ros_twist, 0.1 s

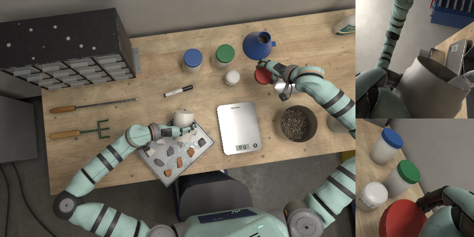R 594 -248 153, 0 0 -100, 88 48 0, 68, tips 13 0 105, 18 80 106, 3 80 105. L 450 97 126, 39 -55 -73, 32 83 -46, 71, tips 12 -2 104, 19 -87 105, 3 -83 105. Camera 384 138 1047, 10 -3 -99, -14 -99 1

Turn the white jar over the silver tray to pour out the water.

right_twist: {linear: {x: 0.000, y: 0.000, z: 0.000}, angular: {x: 0.00, y: 0.00, z: 0.00}}
right_gripper: {position: 0.053}
right_thumb: {thumb_x: 0.000, thumb_y: 0.000, thumb_z: 0.000}
right_index: {index_x: 0.000, index_y: 0.000, index_z: 0.000}
right_middle: {middle_x: 0.000, middle_y: 0.000, middle_z: 0.000}
left_twist: {linear: {x: -0.050, y: -0.006, z: 0.044}, angular: {x: 0.11, y: -0.93, z: -0.27}}
left_gripper: {position: 0.056}
left_thumb: {thumb_x: 0.000, thumb_y: 0.000, thumb_z: 0.000}
left_index: {index_x: 0.000, index_y: 0.000, index_z: 0.000}
left_middle: {middle_x: 0.000, middle_y: 0.000, middle_z: 0.000}
